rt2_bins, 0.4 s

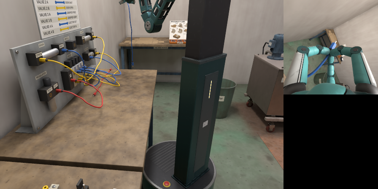R 605 -30 1326, 88 -40 -24, -25 -84 48, 3, tips 0 -12 137, 6 4 134, -9 5 137. Base. Camera -689 864 1290, 71 -56 -42, -63 -78 -2

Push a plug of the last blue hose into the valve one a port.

0 127 133 123 128 131 134 255 128 128 128 128 128 128 128 128 128 128 128 128
